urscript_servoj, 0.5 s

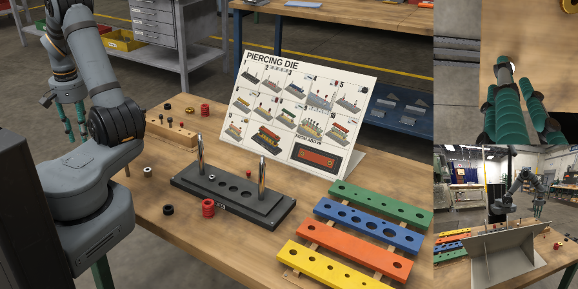R joints -7 -64 26 109 -13 51 10, 331 350 60, 0 1 -100, 74 -68 -1, 37. Torso joints 758. Base. Camera -295 -628 686, 69 50 -53, 57 -82 -3
servoj([-0.1138, -1.1225, 0.4593, 1.9058, -0.2308, 0.8887, 0.1732])
rq_move(181)
set_torso([0.758])
set_base([0.000, 0.000, 0.0000])

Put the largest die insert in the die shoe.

servoj([-0.0907, -1.1460, 0.5356, 1.9437, -0.1911, 0.7513, 0.2116])
